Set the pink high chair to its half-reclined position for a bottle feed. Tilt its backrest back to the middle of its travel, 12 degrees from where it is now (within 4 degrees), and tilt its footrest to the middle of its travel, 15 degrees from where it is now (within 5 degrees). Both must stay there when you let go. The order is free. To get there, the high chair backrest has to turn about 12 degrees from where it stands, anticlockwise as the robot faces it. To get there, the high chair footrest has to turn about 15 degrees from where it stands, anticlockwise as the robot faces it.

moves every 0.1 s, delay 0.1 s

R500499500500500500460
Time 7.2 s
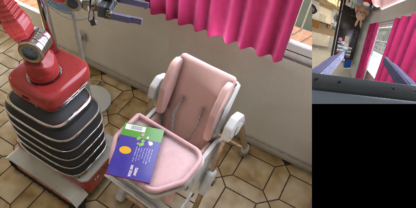C549 R486710552598510481517513598128

R502507500497499502460
R505519501491498506460
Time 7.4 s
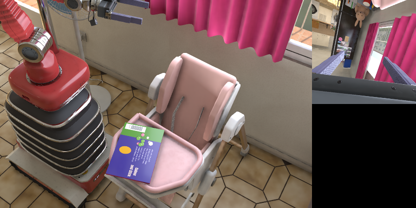C549 R486711552598511482517514598128

R509533502486496510500
R512542502482494513460
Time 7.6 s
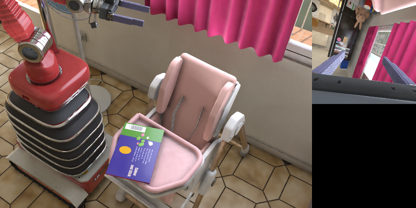C549 R488718552597516483513526596116

R513548502479492515460
R512548502479490515460
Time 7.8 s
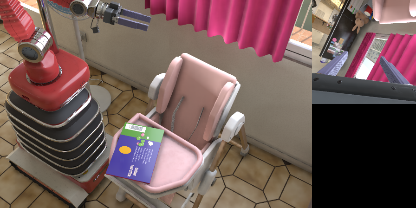C549 R491728553596524485504541591098

R512547502480489514460
R512547502480488513460
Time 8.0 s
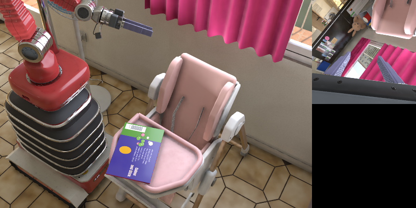C549 R494739553594532489492555583080

R512545503480487513460
R511543503481487513460
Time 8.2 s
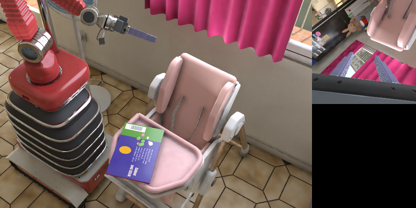C549 R496749553592539492478565573062

R511540502481486512460
R511538502481484511460
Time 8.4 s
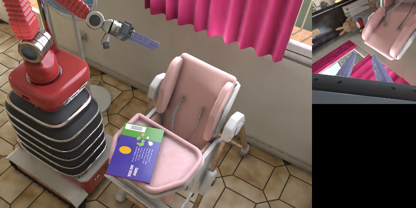C549 R499758554588547495465572560044

R512535502481484510460
R512533501481483509466
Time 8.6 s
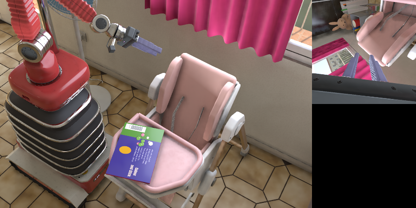C549 R502766554585553498453577544026

R513530501481483509500
R513529501482482508500
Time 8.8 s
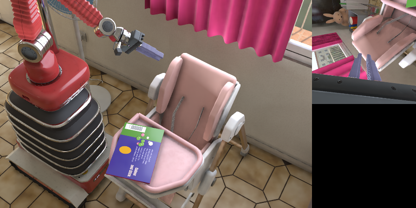C549 R504773554581558501444578526008

R514526501482482507500
R515524500482481506500
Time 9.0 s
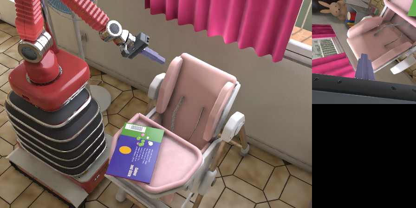C549 R507779555578563504437577507000

R516522501482480505500
R517521501482480505500
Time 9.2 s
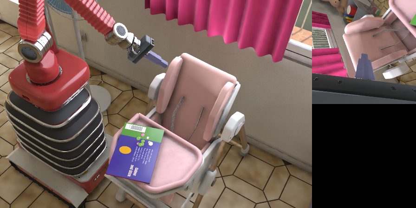C549 R511784555574566507435574487000

R519518502483480504500
R521516502484479503500
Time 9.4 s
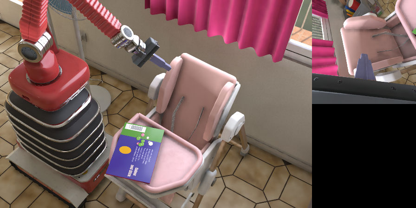C549 R515789555571570509436569467000

R523515501485478502500
R524513501485478501500
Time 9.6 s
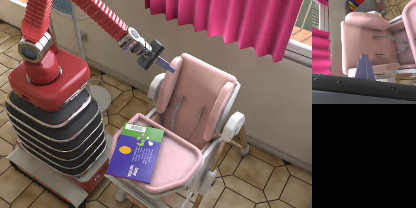C549 R520792555568572512442563449000

R525511501486477501500
R527509502486477500500
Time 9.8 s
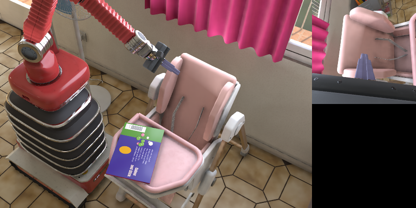C549 R526795556565574515451556433000

R529508501486477500500
R530506501486477500500
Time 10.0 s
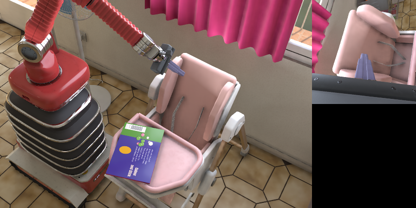C549 R532797556562576519464549420000

R528505500487480499500
R523503500490485499500
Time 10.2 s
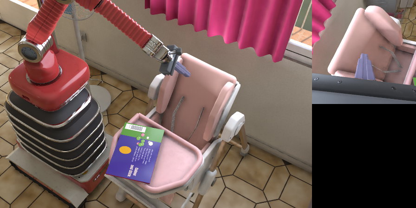C549 R538799556559578520477540411000

R514501501494491499500
R506500501
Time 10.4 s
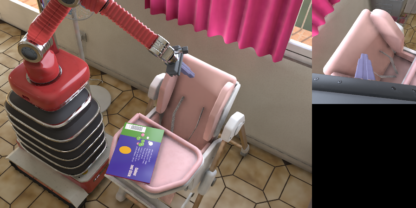C549 R541799556558579521484536408000

hold
R500498500500500500500
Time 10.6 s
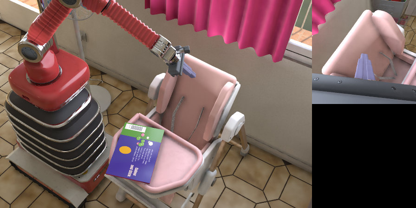C549 R542800556558579521485535408000

hold
hold
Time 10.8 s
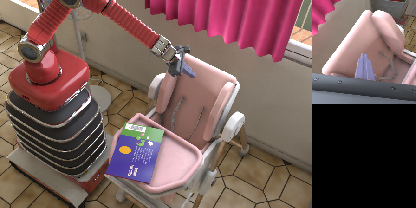C549 R542799556558579521485535408000

hold
hold
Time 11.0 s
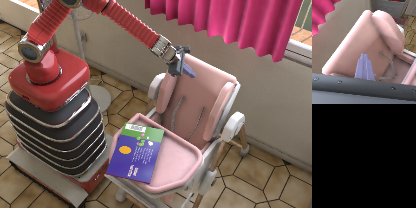C549 R542799556558579521485535408000

hold
R500498501
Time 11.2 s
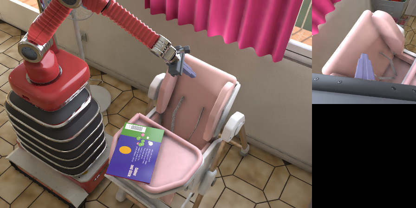C549 R542799556558579521485535408000

hold
hold
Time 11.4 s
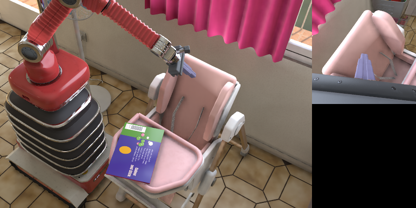C549 R542799556558579521485535408000

R501499501
R508503507
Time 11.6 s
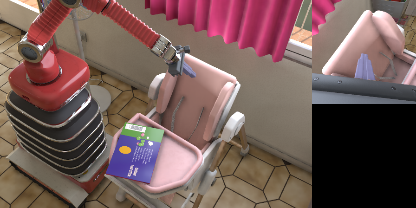C549 R542799556558579521485535408000

R516508513500499499500
R519513516
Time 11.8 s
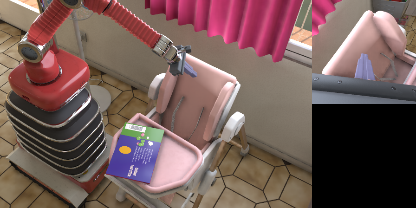C549 R545801559558579521486535408000

R518514516
R515513516
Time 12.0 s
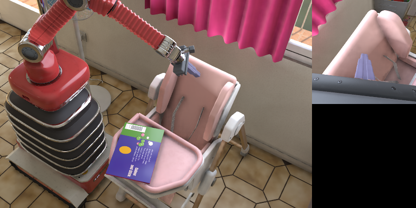C549 R549805562558579521486535407000

R513510514
R513508516
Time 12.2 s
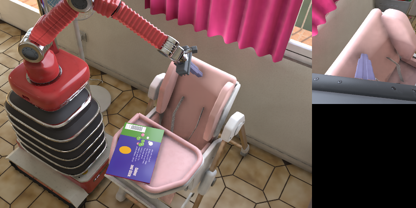C549 R552807566558579521486535407000

R514507518
R516508521
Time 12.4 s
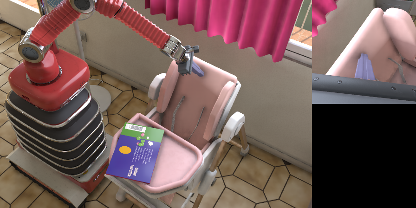C549 R555809569558579521486535407000

R517509521
R516509520
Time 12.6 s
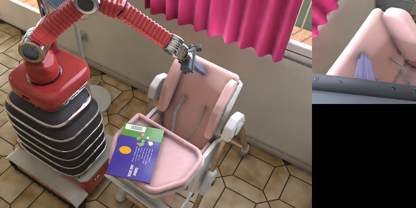C549 R558811573558579521486535407000

R514509518
R511507515
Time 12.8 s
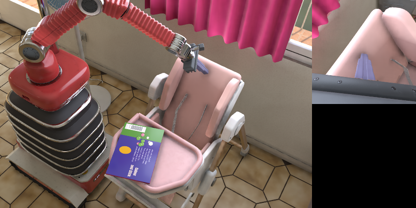C549 R561813577558579521486535407000

R508505511
R504502507
